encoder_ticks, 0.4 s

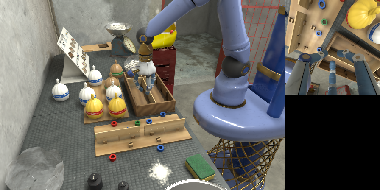R joints -14 18 -33 117 12 49 63, 428 -105 149, -2 -1 -100, 2 -100 1, 28, tips 0 -22 147, 19 11 146, -19 11 147. Torso joints 455. Base. Camera 618 690 632, -18 -83 -53, -98 22 -1
1893,2249,1668,3382,2179,2608,2763,28,0,-22,147,19,11,146,-19,11,147,455,0,0,2048

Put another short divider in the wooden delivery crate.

1755,2227,1711,3426,2167,2572,2945,28,0,-22,147,19,11,146,-19,11,147,455,0,0,2048
